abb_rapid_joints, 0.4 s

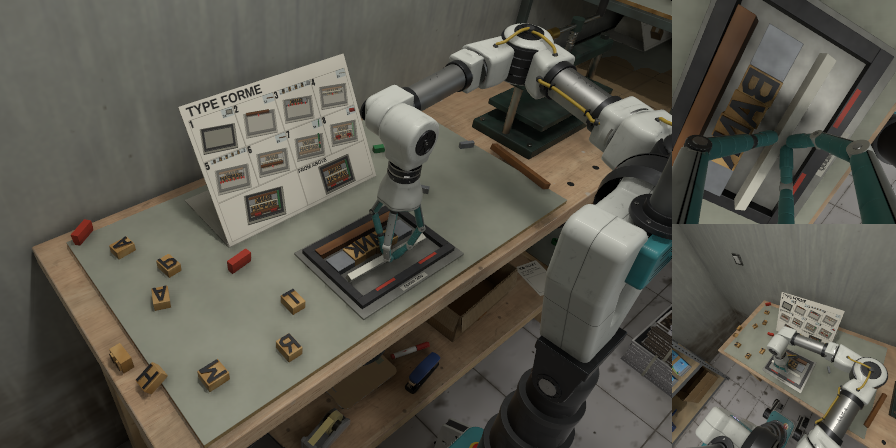R joints 99 19 -96 109 -87 84 92, 385 53 48, 0 0 -100, -100 5 0, 8, tips 0 -14 199, 6 6 198, -5 6 198. Torso joints 332. Base. Camera -117 706 854, 53 -52 -67, -66 -75 5
MoveAbsJ [98.6,19.2,-96.2,108.5,-86.5,84.4,91.6], vmax, fine, tool0;
g_MoveTo 7.7;
Set_thumb [0.0,-14.4,198.8];
Set_index [6.0,6.1,198.0];
Set_middle [-4.9,6.1,197.9];
Set_torso [332.1];
Set_base [0.0,0.0,0.0];

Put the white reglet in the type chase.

MoveAbsJ [98.3,19.1,-96.5,108.6,-87.0,84.1,91.8], vmax, fine, tool0;
g_MoveTo 0.0;
Set_thumb [0.0,-7.4,196.7];
Set_index [2.4,1.7,196.2];
Set_middle [-1.0,0.7,195.8];
Set_base [-0.1,-0.1,0.0];
